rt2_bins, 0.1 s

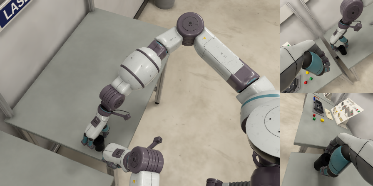R 760 -25 76, -1 0 -100, 55 83 0, 48, tips 21 20 153, 30 91 155, 6 87 155. L 618 111 233, 1 -1 -100, -98 22 -1, 0, tips 21 -51 153, 30 -66 154, 6 -64 154. Camera 479 463 1243, 11 -56 -82, -97 -25 4

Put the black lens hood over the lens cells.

0 128 128 128 128 128 128 189 128 133 127 128 125 127 128 127 128 128 128 128 128 128 128 255 128 128 128 128 128 128 128 128 128
